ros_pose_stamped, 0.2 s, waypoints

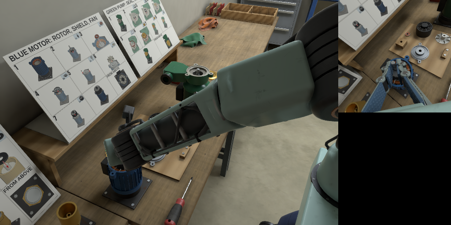R 569 154 180, 58 -42 -70, -59 -81 0, 11. Camera 167 527 719, 43 -67 -61, -84 -54 -1
pose: {position: {x: 0.5685, y: 0.1545, z: 0.1800}, orientation: {x: 0.876, y: -0.287, z: 0.368, w: 0.119}}
gripper: {position: 0.0112}

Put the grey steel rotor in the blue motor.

pose: {position: {x: 0.5672, y: 0.1543, z: 0.1668}, orientation: {x: 0.876, y: -0.287, z: 0.369, w: 0.118}}
gripper: {position: 0.0005}
